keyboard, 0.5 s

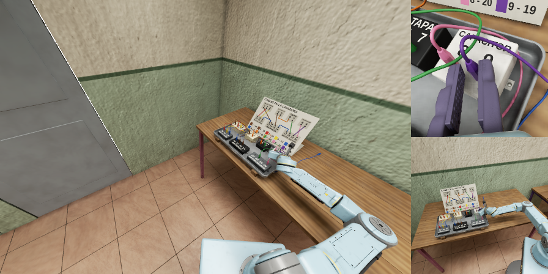R 480 644 599, 36 41 84, 92 0 -39, 15. Base. Camera 745, 0 65 76, 100 0 0

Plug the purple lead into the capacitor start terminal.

> a5 r10 s18
